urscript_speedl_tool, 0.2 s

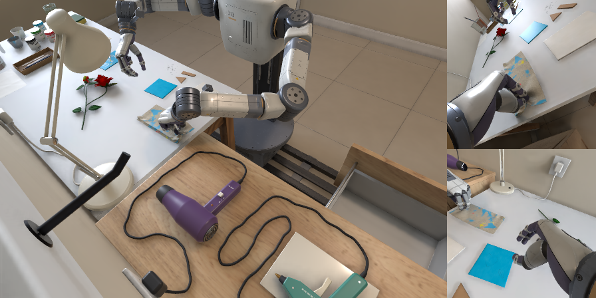R -388 603 909, 34 91 -25, -59 0 -81, 31, tips 15 24 124, 24 69 125, 6 70 125, -10 40 66, -21 39 59. L -210 679 639, -2 100 1, 78 2 -63, 0, tips 14 -42 124, 23 -46 124, 6 -50 126, -10 -40 60, -21 -40 55. Base. Camera 1445, -6 78 63, 100 8 0

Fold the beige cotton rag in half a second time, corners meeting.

speedl(in_tool([0.000, 0.000, 0.000, 0.00, 0.00, 0.00]), a=5) # right
rq_move(172) # right
set_thumb([0.000, 0.000, 0.000]) # right
set_index([0.000, 0.000, 0.000]) # right
set_middle([0.000, 0.000, 0.000]) # right
set_ring([0.000, 0.000, 0.000]) # right
set_little([0.000, 0.000, 0.000]) # right
speedl(in_tool([0.000, -0.001, -0.004, 0.00, 0.00, 0.00]), a=5) # left
rq_move(255) # left
set_thumb([0.000, 0.000, 0.000]) # left
set_index([0.000, 0.000, 0.000]) # left
set_middle([0.000, 0.000, 0.000]) # left
set_ring([0.000, 0.000, -0.005]) # left
set_little([-0.003, 0.001, -0.008]) # left
set_base([0.000, 0.000, 0.00])
